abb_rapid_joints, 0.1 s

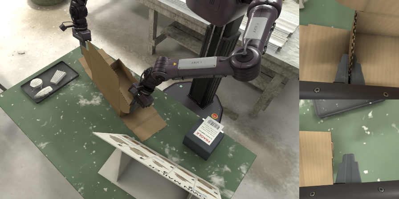R joints 76 53 -91 68 -60 7 102, 597 -347 880, 21 22 -95, 7 -97 -21, 0. L joints 73 30 -101 85 -42 -30 136, 597 80 839, 49 -13 -86, 1 -99 15, 2. Torso joints 769. Base. Camera 904 566 1690, -39 -45 -80, -78 62 3
T_ROB_R: MoveAbsJ [76.4,53.0,-91.2,67.5,-60.4,6.6,102.1], vmax, fine, tool0;
T_ROB_R: g_MoveTo 0.0;
T_ROB_L: MoveAbsJ [73.1,30.2,-101.0,84.6,-41.8,-30.1,135.8], vmax, fine, tool0;
T_ROB_L: g_MoveTo 2.5;
Set_torso [769.0];
Set_base [0.0,0.0,0.0];

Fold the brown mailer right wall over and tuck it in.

T_ROB_R: MoveAbsJ [76.5,52.8,-91.3,67.1,-60.5,6.7,102.0], vmax, fine, tool0;
T_ROB_L: MoveAbsJ [72.3,30.1,-101.6,84.0,-39.9,-30.5,135.4], vmax, fine, tool0;
T_ROB_L: g_MoveTo 0.0;
Set_base [-0.1,0.0,0.0];
